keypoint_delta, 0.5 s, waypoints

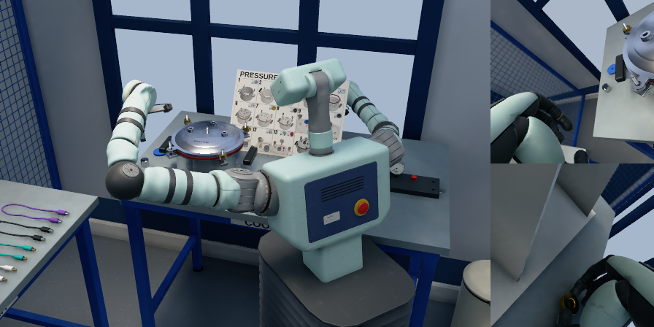R 289 1072 2001, 0 100 0, -96 0 29, 9, tips 15 23 90, 15 53 91, 6 36 60. L -322 808 1476, 0 100 0, 47 0 -88, 18, tips 14 -18 91, 14 -60 92, 5 -37 63. Base. Camera 1924, -1 52 85, 100 1 0

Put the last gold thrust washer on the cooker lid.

R515446485489501506507501500t500506498i501493498m500500497 L500500500502500496497500504t499500500i500500500m500500500 B501500500
